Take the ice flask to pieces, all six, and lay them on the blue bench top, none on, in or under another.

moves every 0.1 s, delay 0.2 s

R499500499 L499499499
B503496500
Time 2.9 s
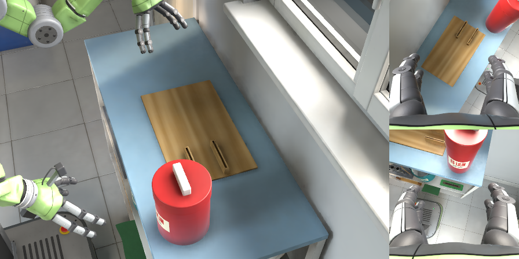C548 R430731403554578533558494419126t518426647i518574647m482574647r482426647e364693451 L473707537540586469436501423126t518574647i518426647m482426647r482574647e388694531

B511485500
R500500499 B520472500
B527463500
B529461500
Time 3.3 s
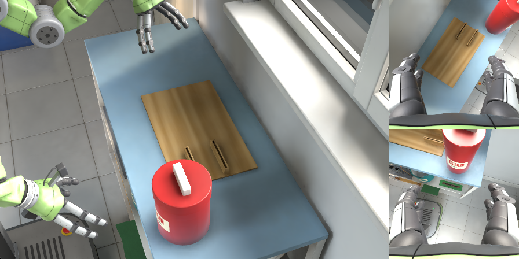C548 R432730402554578532558493419126t518426647i518574647m482574647r482426647e367693449 L475707535540586468436501423126t518574647i518426647m482426647r482574647e390694530

B526465500
B517477500
hold
hold
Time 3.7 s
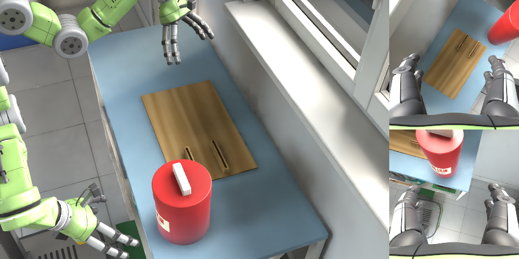C548 R452732389553578533558495419126t518426647i518574647m482574647r482426647e382693439 L495708523539587469436501423126t518574647i518426647m482426647r482574647e406694520

L488496508
hold
hold
hold
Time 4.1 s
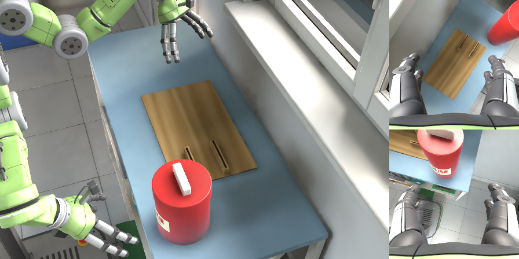C548 R449730391554578533558493419126t518426647i518574647m482574647r482426647e385693439 L491707525540586468437501423126t518574647i518426647m482426647r482574647e408694518

hold
hold
hold
hold
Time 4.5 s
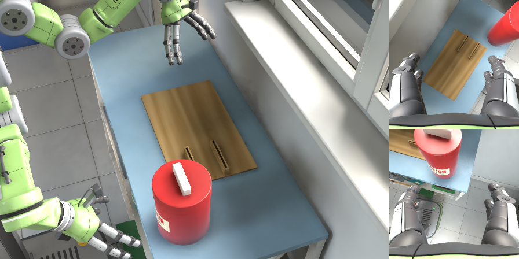C548 R452731390553578533558494419126t518426647i518574647m482574647r482426647e385693438 L494707523539586469436501423126t518574647i518426647m482426647r482574647e408694518

hold
Rt500497499i500503499m500503499r500497499
Rt500489494i500511494m500511494r500489494
Rt500480487i500521488m500521488r500479488
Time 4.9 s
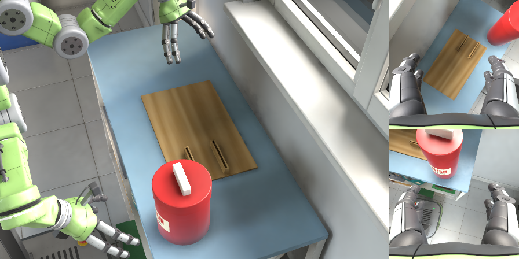C548 R450730390554578533558494419126t518426647i518574647m482574647r482426647e385693438 L493707524540586469436501423126t518574647i518426647m482426647r482574647e408694518

Rt500477483i500524484m500524484r500476484
Rt500482486i500519487m500519487r500481487
Rt500492492
hold
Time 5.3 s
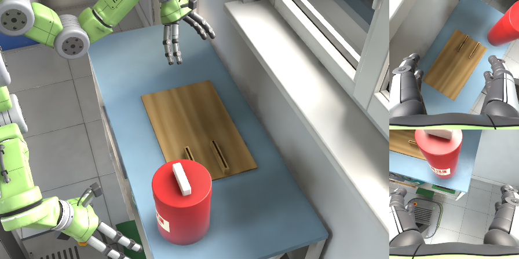C548 R451731390554578533558494419126t518403632i518595634m482595634r482405634e385693438 L494707524540586469436501423126t518574647i518426647m482426647r482574647e408694518

hold
R500500499492488495500 L502499495502505499500t500499500i500501500m500501500r500499500
R500500499483475490500 L504499490504511498500t500493500i500507500m500507500r500493500
R499500499475465485500 L504499488505513497500t500488500i500512500m500512500r500488500
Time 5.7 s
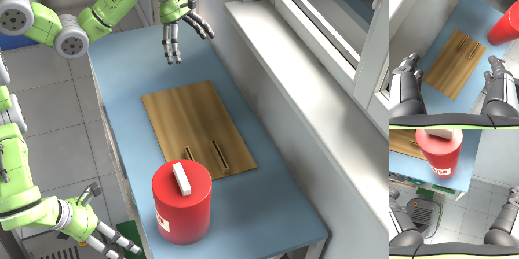C548 R450731390554578533559493420126t518399627i518602629m482602629r482398629e385693438 L493707524540586469436501423126t518574647i518426647m482426647r482574647e408694518

R499499499471459483500 L504498488506514496500t500489500i500511500m500511500r500489500
R499499500470456482500 L504498487506515496500t500491500i500511500m500511500r500489500
R499499500469455482500 L505498485507517496500t500494500i500511500m500511500r500489500
R499500500470455481500 L505499484507518496500t500495500i500511500m500511500r500489500
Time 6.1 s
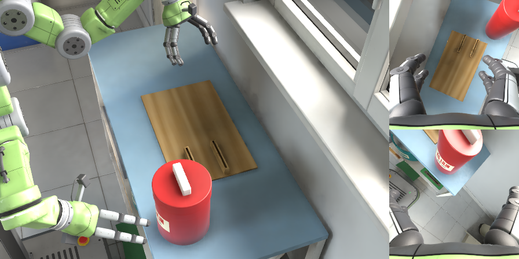C548 R451731390554578532584455469126t518399627i518602629m482602629r482398629e385696438 L496707519537587468423510437107t518562647i518438647m482438647r482562647e410693517

R499500499470455481500 L505498484507518495500t500495500i500511500m500511500r500489500
R499500499469456482500 L504498484506518495500t500493500i500511500m500511500r500489500
R499499499469456482500 L504498485506518496500t500492500i500511500m500511500r500489500
R499499500469455482500 L504498485506518496500t500492500i500512500m500512500r500488500
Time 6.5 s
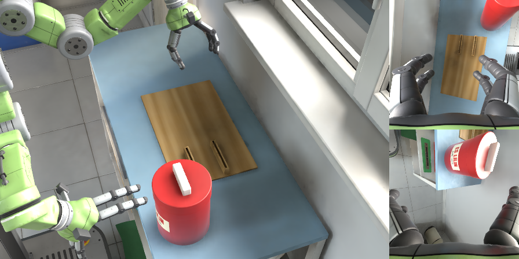C548 R451731390554578533564437545126t518399627i518602629m482602629r482398629e385699437 L498707513534588467410520461087t518554647i518452647m482452647r482548647e413691515

R499500500469455481500 L504498485506519495500t500492500i500512500m500512500r500488500
R499500500469456481500 L503498484506519495500t500491500i500510500m500510500r500490500
R499499500471458483500 L503498484506518495500t500491500i500505500m500505500r500495500
R502499502480471490500 L503498484506518495500t500489500i500503500m500503500r500497500
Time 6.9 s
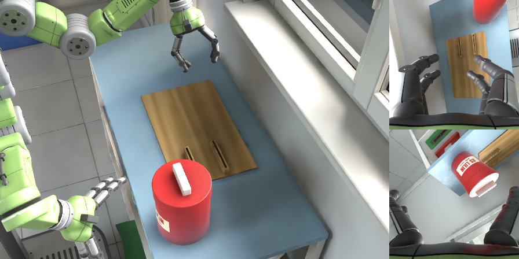C548 R451731390554578533502460592126t518399627i518602629m482602629r482398629e385701437 L500706507531589466405528488063t518544647i518465647m482465647r482535647e416690512

R505500505490485496500 L503499485506518495500t500497499i500506499m500506499r500494499
R508500508496492500500 L502499485506519495500t500490498i500517496m500517496r500483496
R510499510496493501500 L502498485506519495500t500496500i500500499m500500499r500500499
R512499511495492501500 L502498485506519496500t500493499i500505499m500505499r500495499
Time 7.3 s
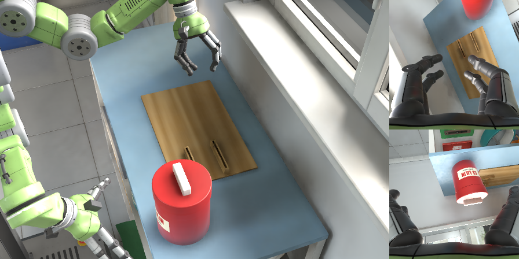C548 R452731392552579533464485592126t518399627i518602629m482602629r482398629e384703435 L502706500528590467408535516047t518534646i518472646m482472646r482528646e418688509

R513499513495490501500 L502498485505518496500t500500501i500491502m500491502r500509502
R514499514495489501500 L501499485505518495500
R514499514495489501500 L501499485505519495500i500494501m500494501r500506501
R514499514495488501500 L501499485505519495500t500501500
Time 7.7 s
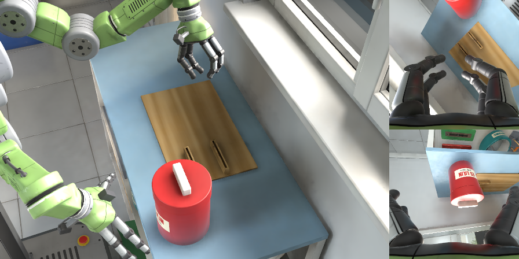C548 R458731397546582534453491588126t518399627i518602629m482602629r482398629e379704430 L503705494525591467418538543039t518529646i518474646m482474646r482526646e420686507

R514499513495488501500 L501498485505519495500
R514500514495488501500 L500499486505518495500
R514500514495488500500 L500499486505518495500
R513500514495488500500 L500499486505519495500
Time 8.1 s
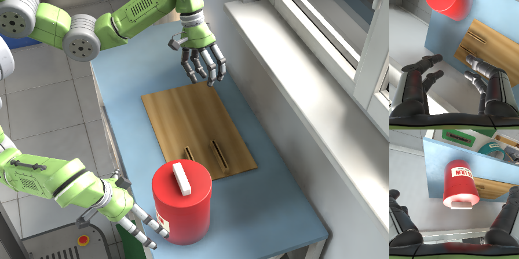C548 R464731402538586534439496579126t518399627i518602629m482602629r482398629e379706421 L504705488522592467436539566044t518530647i518470647m482470647r482530647e422684504

R512499513496488500500 L500498487505519495500
R511500513496488499500 L500499486504519496500
R511500513496488499500 L500499486504519496500
R510500513496488498500 L499499487504519495500
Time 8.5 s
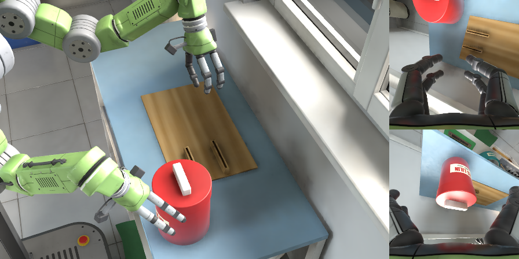C548 R469731408532588534426501567126t518399627i518602629m482602629r482398629e384707414 L504705482520593469459537583044t518530647i518470647m482470647r482530647e423683501

R509501513496488498500 L499499487504519495500
R508501512495488498500 L498499487504519495500
R508501512495488498500 L498499487504519495500
R507501512496488497500 L498500488504519495500
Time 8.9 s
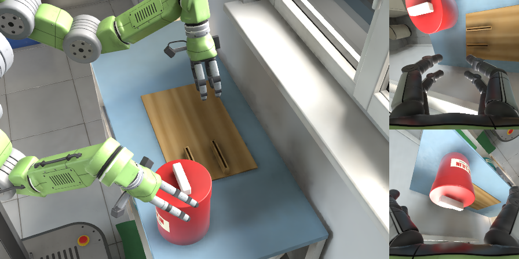C548 R474732413528590534415506553126t518399627i518602629m482602629r482398629e388708410 L505705476517594469486533593044t518530647i518470647m482470647r482530647e425681498

R506502512496488497500 L499500488504519496500
R505502511495488496500 L498499487504519496500
R504502511495488496500 L498499487504519495500
R504502511496489496500 L497500488504519495500
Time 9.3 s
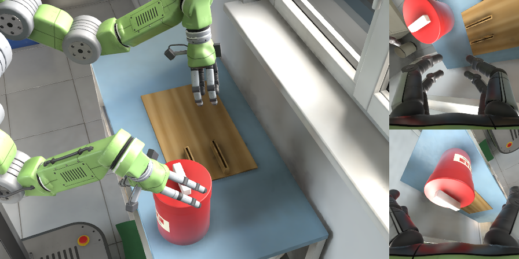C548 R477733418525591532408513537126t518399627i518602629m482602629r482398629e392709408 L505706471514594470514528595044t518530647i518470647m482470647r482530647e425679495

R503502511496489496500 L497500489504519496500
R501502510495489495500 L497500489503519496500
R501502510495489495500 L498500488503519496500
R500503509495489495500 L497500488503519495500
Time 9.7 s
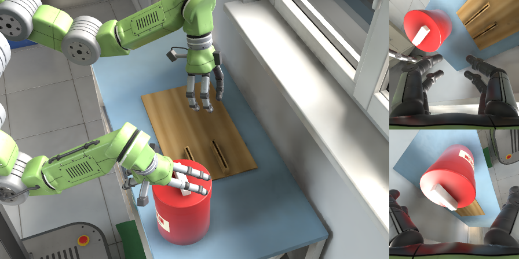C548 R479734422525592530404520520126t518399627i518602629m482602629r482398629e393709408 L504706466512595472541520589044t518530647i518470647m482470647r482530647e426678492

R500503509495489494500 L497500489503519495500
R498503509494490494500 L496501489503519496500
R497503509494490494500 L497501490503519496500
R497504508494490494500 L497500490503519496500
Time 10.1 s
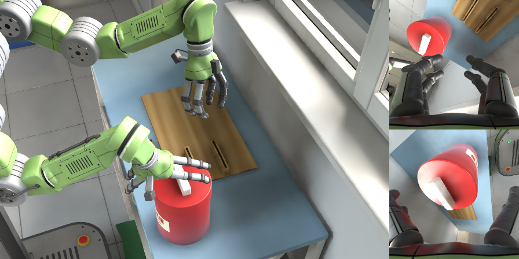C548 R480736426528592527404528503126t518399627i518602629m482602629r482398629e392710407 L504707460511596473565513575044t518530647i518470647m482470647r482530647e426677489

R497504507494490493500 L497500490503520496500
R496504507494491493500 L496500490503520496500
R494504507494491493500 L496501490503519496500
R494504507494491493500 L496502490503519496500
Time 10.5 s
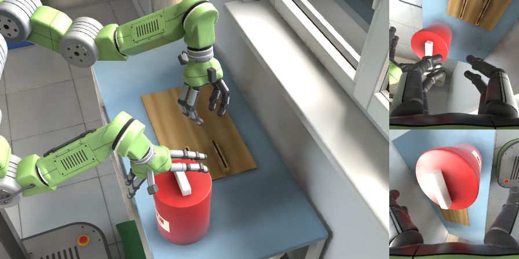C548 R479738429532592523408536486126t518399627i518602629m482602629r482398629e389710406 L503707456508597475584506554044t518530647i518470647m482470647r482530647e427675486

R493505506494491493500 L496501490503519496500
R493505505493492493500 L496501491502519496500
R492505506493492492500 L496501491502520496500
R492504506493492492500 L496502491503520496500
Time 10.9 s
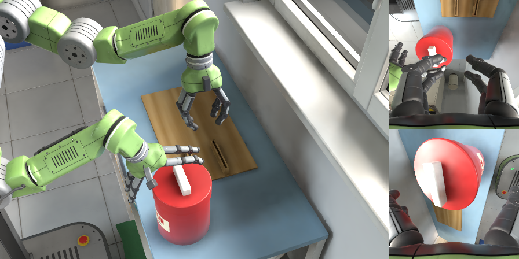C548 R477740431538590520414543471126t518399627i518602629m482602629r482398629e383709404 L502708452507597477596500529044t518530647i518470647m482470647r482530647e427674483

R492505505493492492500 L496502491503519496500
R492505505493492492500 L496502492502519497500
R491505505492492493500 L496502492502519497500
R491505505492492493500 L496502492502520496500
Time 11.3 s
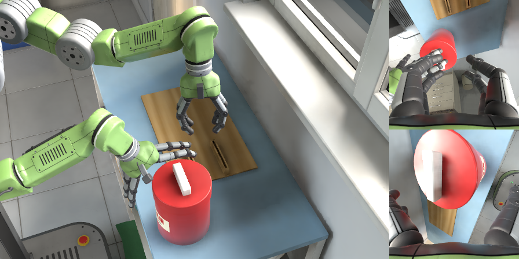C548 R475742433546587515424548457126t518399627i518602629m482602629r482398629e376708400 L501709448506598479600494500044t518530647i518470647m482470647r482530647e427673481

R492504505493493493500 L495503493502518497500
R495503503496496495500 L496501496501512498500
R497501501 L498499499
hold
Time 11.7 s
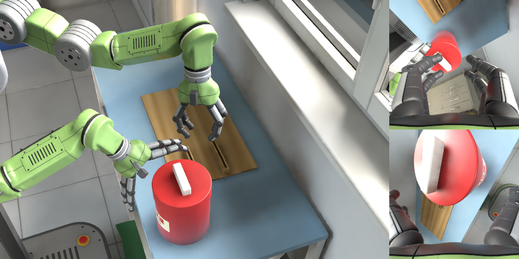C548 R472744435553584512434550444126t518399627i518602629m482602629r482398629e372706394 L500710444504598481596491474044t518530647i518470647m482470647r482530647e426672479

R499499501500500500500
hold
hold
hold
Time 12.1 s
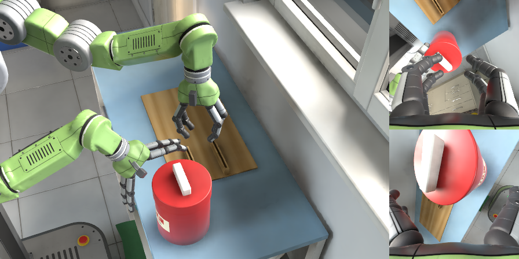C548 R472744435554584512434550443126t518399627i518602629m482602629r482398629e371705393 L500710444505598481595490472044t518530647i518470647m482470647r482530647e426672479

R498499500 L498499500
L497498500
R498499501
hold
hold
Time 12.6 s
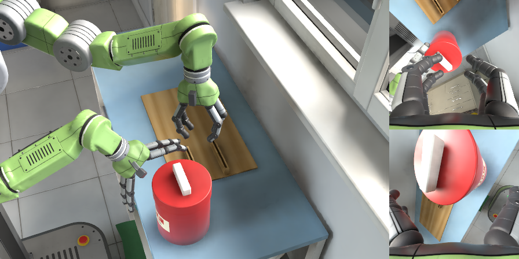C548 R472744435553584512434550444126t518399627i518602629m482602629r482398629e371705393 L499710444505598481596490472044t518530647i518470647m482470647r482530647e426672479

hold
R496501502496497497500 L498501498501508499500
R493504504493494494500 L496502494502516498500
R491505505492493493500 L495502492503519497500
R491505505491493493500 L495502493502520496500
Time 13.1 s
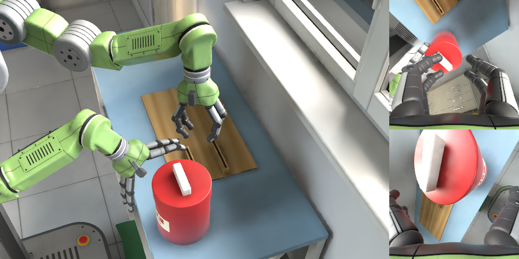C548 R471744435554583511436550442126t518399627i518602629m482602629r482398629e371705391 L499710444504598481594490468044t518530647i518470647m482470647r482530647e426672478

R491505505491493493500 L495503493502520497500
R491505506491493493500 L495504494502520497500
R491506505491493494500 L496503494502520497500
R492506505490493494500 L496503494502520498500
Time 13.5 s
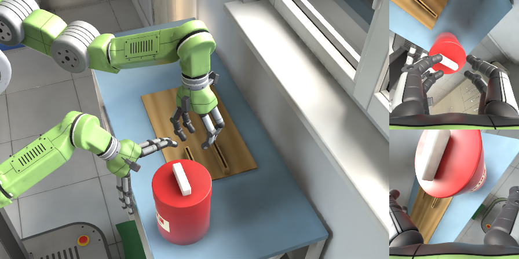C548 R469746436562578506447547430126t518399627i518602629m482602629r482398629e371703384 L498712440503599483581488443044t518530647i518470647m482470647r482530647e426671476

R492505505490493494500 L496502494502519498500
R491505505491494494500 L495503494502519497500
R491506505490494494500 L495504494502520497500
R491505505490494494500 L495504495502520498500
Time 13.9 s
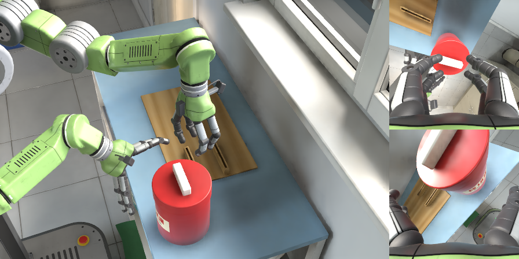C548 R466749438568573503459541419126t518399627i518602629m482602629r482398629e375702377 L497713438502599486561487422044t518530647i518470647m482470647r482530647e425670474

R492505505490494494500 L495503496501520498500
R492505505490494494500 L495504496501520498500
R492506505489495494500 L495504495502520498500
R492506505489495495500 L496503495502519498500
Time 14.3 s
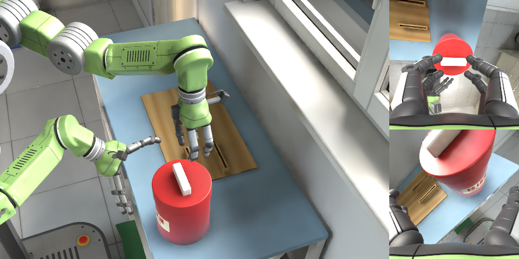C548 R463751440574567499469532410126t518399627i518602629m482602629r482398629e382702373 L495715435502599488536488407044t518530647i518470647m482470647r482530647e425669473

R492506504489495495500 L496503496502519498500
R492506504490495494500 L495504496501520498500
R492506504490495494500 L494505496501520498500
R493506503489495494500 L495504497502520498500
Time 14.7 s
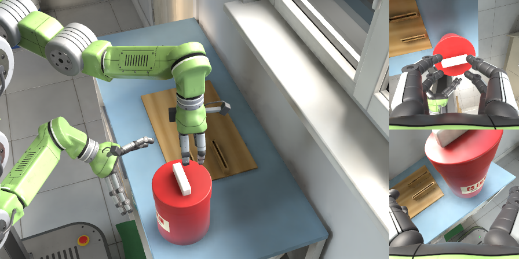C548 R460753441579561495479520404126t518399627i518602629m482602629r482398629e389703372 L494717433501600490508490401044t518530647i518470647m482470647r482530647e424669471

R494506501489495493500 L496503497502520498500
R494506500490496492500 L496503497501520499500
R495507498491496492500 L495505497501520499500
R497508496492496491500 L495504498502520499500
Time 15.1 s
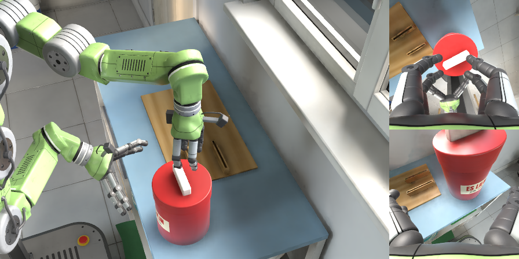C548 R458756442585552492487507401126t518399627i518602629m482602629r482398629e395705373 L493719432501600492479493403044t518530647i518470647m482470647r482530647e423669470

R500508493493496490500 L495505498502520499500
R501508491495496489500e504500500 L496504498501520499500e499503497
R504508488497496489500 L496504498501520499500
R506507485500496488500 L496504499502519499500
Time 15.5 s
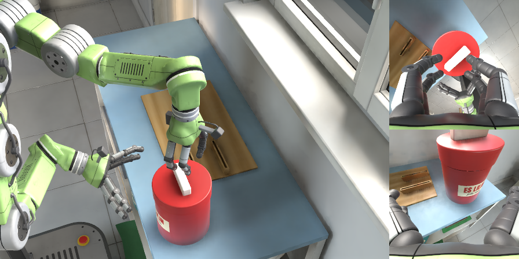C548 R457759440592539492493496400126t518399627i518602629m482602629r482398629e399705375 L491721430500600495452495413044t518530647i518470647m482470647r482530647e423668468

R507507483502497489500 L495505499502519499500
R507506485502497490500 L495505499501520499500
R507504487502498491500 L496504499501520500500
R505503489502498492500 L496504500501519500500
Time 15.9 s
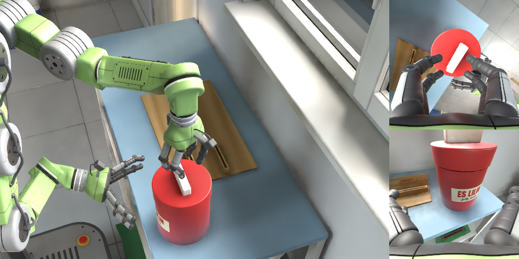C548 R460762435597523497497496400126t518399627i518602629m482602629r482398629e399705373 L490724430500600497429498430044t518530647i518470647m482470647r482530647e422669467

R503503491502498494500 L496504500501516500500
R502502493501499496500 L496503500501514499500
L496503500501513500500
Re498500500 L497503501501512500500e499488499
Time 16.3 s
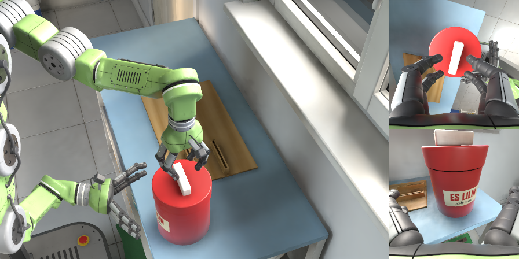C548 R463763430599512500500499400126t518399627i518602629m482602629r482398629e397704373 L489726429500600498413499451044t518530647i518470647m482470647r482530647e421669467

L498501501501508500500
hold
hold
hold
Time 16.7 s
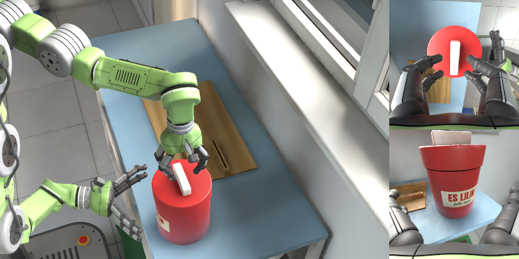C548 R464763429599511500500500400126t518399627i518602629m482602629r482398629e396704373 L488727429500600500406500466044t518530647i518470647m482470647r482530647e421666467

hold
R509503500t500503503i500497502m500497502r500503502 L499504500
R519507500t500505504i500490505m500490505r500510505 L498510500
R526510500t500505504i500489506m500489506r500511506 L497513501
R528510501t500505504i500496502m500496502r500504502 L497513501
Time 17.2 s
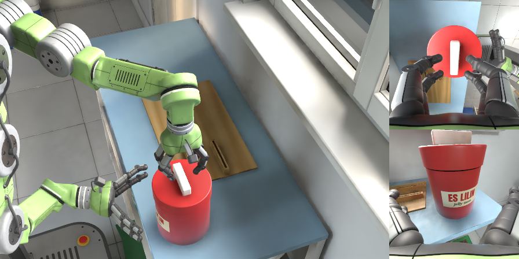C548 R465764429599511500500500400126t518400628i518602629m482602629r482398629e394705374 L488728429500600500406500466044t518530647i518470647m482470647r482530647e421666466

R527508501500499500500t500505504i500497501m500497501r500503501 L498513501
R525506500t500502502i500499500m500499500r500501500 L498513501
R522505500t500503501i500492504m500492504r500508504 L499511500
R519503500t500501502i500500501m500500501r500500501 L499509500
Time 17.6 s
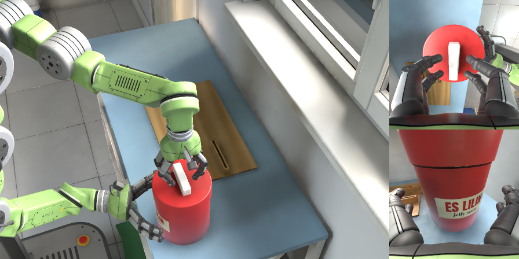C548 R477768429599511500500500400126t518406633i518593634m482593634r482407634e383707384 L488733429499600500406500466044t518530647i518470647m482470647r482530647e421668466

R511501500t500503502i500496503m500496503r500504503 L498504500
R503500500t500507504i500490505m500490505r500510505
Rt500501500i500502499m500502499r500498499 L498499501
Rt500498499i500505497m500505497r500495497
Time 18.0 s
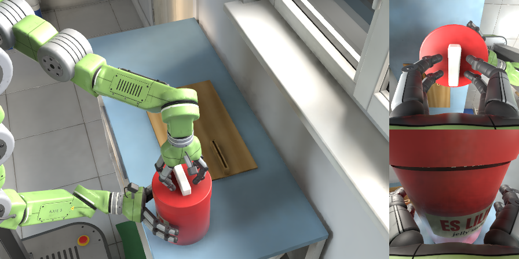C548 R485770429599511501501500400126t518409635i518589637m482589637r482411637e382709392 L488737429499600500406500466044t518530647i518470647m482470647r482530647e421669466

hold
hold
Rt500504504i500494505m500494505r500506505 Lt500495500i500505500m500505500r500495500
Rt500510507i500488508m500488508r500512508 Lt500489500i500511500m500511500r500489500
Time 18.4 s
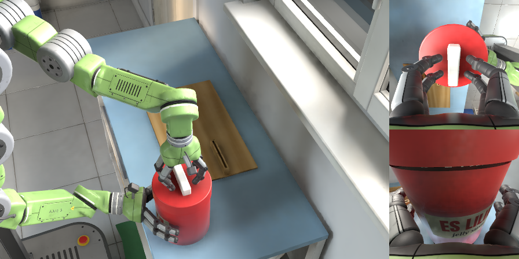C548 R485770429599511501501500400126t518410636i518590636m482590636r482410636e382709392 L488737429500600500406500466044t518530647i518470647m482470647r482530647e421670466

Rt500513508i500488508m500488508r500512508 Lt500488500i500512500m500512500r500488500
Rt500512507i500487507m500487507r500513507 Lt500488500i500512500m500512500r500488500
Rt500497498i500488504m500488504r500499500 Lt500497500i500503500m500503500r500497500
Rt500497498i500499500m500497501r500501500 L499499500500497500500t500494497i500510496m500510496r500491496
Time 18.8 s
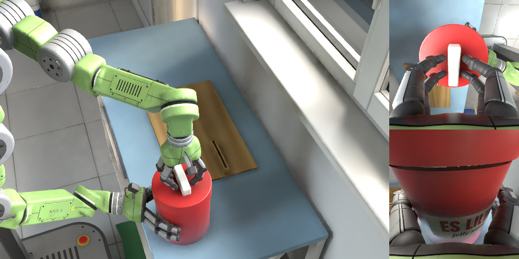C548 R485770429599511501501500400126t518418642i518581642m482581642r482418642e382709392 L488737429500600500406500466026t518521647i518478647m482478647r482522647e421670466

Rt500508503i500487505m500488505r500516506 L499499500500483500500t500485493i500522490m500523490r500479490
Rt500520507i500470508m500471508r500534510 L499499500500466499500t500477488i500533482m500534482r500468483
Rt500527508i500456508m500457507r500546509 L498498501500452499500t500476488i500530484m500535481r500471485
Rm500457506 L498498501500445500500r500473486
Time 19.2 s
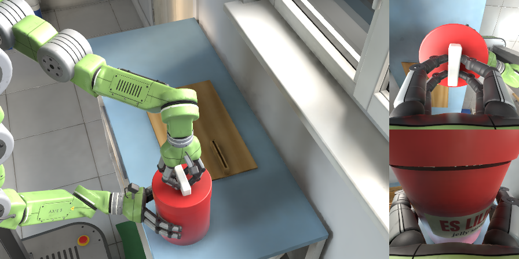C548 R485770429599511501501500400126t518419642i518577644m482576645r482419643e382709392 L488738429499600500409500458017t518517646i518484646m482482646r482515645e421670466

L498498501500442500500
L498498500500442500500r500473485
L498498500500442500500
L498498500500442500500
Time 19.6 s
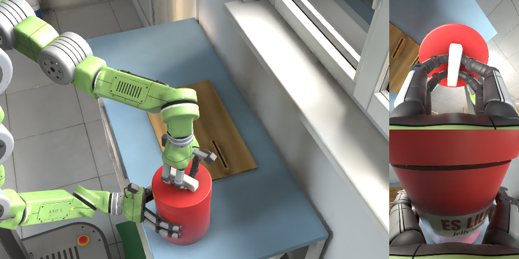C548 R484770429599511501501500400126t518421643i518576645m482575645r482421644e382708391 L488737429500600500461500408016t518517646i518485645m482482646r482514645e420672467

L498498500500442499500
L497498500500442499500
L497498500500442500500
L498498500500442500500
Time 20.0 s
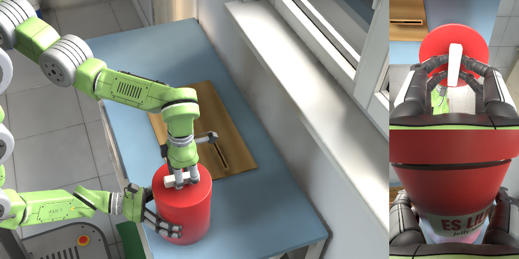C548 R484770429599511501501500400126t518421643i518576645m482575645r482422644e382708391 L488737429500600500541500409016t518516646i518485645m482482646r482514645e420674467

L498498500500442500500
L497498499500442500500
L498498499500442500500
L498498499500443500500
